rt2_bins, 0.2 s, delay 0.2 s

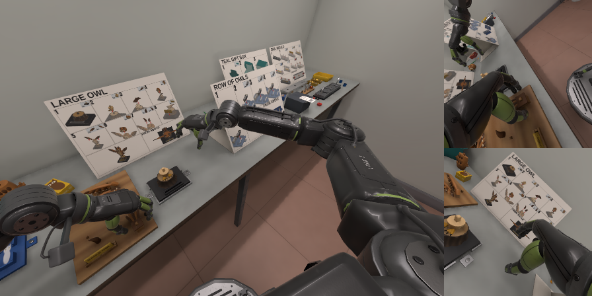R 592 -90 102, 24 20 -95, 73 61 31, 78, tips 15 1 125, 24 93 126, 7 93 126, -10 41 65, -21 39 59. L 365 124 43, -1 0 -100, -35 94 0, 48, tips 15 -15 125, 23 -78 125, 6 -78 125, -10 -40 66, -21 -39 60. Base. Camera 100 -30 503, 68 -27 -68, -37 -93 0

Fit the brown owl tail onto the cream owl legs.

0 128 128 128 128 128 128 49 128 128 128 128 128 128 128 128 128 128 128 128 128 128 128 129 128 128 128 128 128 133 128 126 128 128 130 128 128 130 128 128 128 128 128 128 128 128 128 128
